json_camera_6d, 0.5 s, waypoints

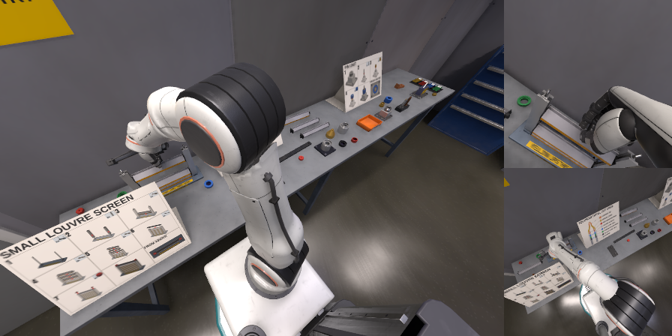R -405 -22 779, -4 58 82, -56 -69 46, 0, tips 21 57 176, 33 75 177, 8 75 177, -14 61 79, -31 59 72. Base. Head -34 52. Camera 778, 0 -62 -79
{"arm": {"position": [-0.405, -0.022, 0.779], "rotation": [-0.830, 0.435, -0.349, -0.556, -0.692, 0.461], "gripper": 0.000, "thumb": [0.021, 0.057, 0.176], "index": [0.033, 0.075, 0.177], "middle": [0.008, 0.075, 0.177], "ring": [-0.014, 0.061, 0.079], "little": [-0.031, 0.059, 0.072]}, "base": [0.000, 0.000, 0.000], "head": [-0.592, 0.907]}

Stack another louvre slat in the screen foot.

{"arm": {"position": [-0.406, 0.003, 0.810], "rotation": [-0.830, 0.439, -0.344, -0.556, -0.695, 0.456], "gripper": 0.001, "thumb": [0.023, 0.074, 0.170], "index": [0.031, 0.067, 0.174], "middle": [0.008, 0.066, 0.172], "ring": [-0.015, 0.061, 0.079], "little": [-0.030, 0.059, 0.072]}, "base": [0.000, 0.000, 0.000], "head": [-0.592, 0.907]}
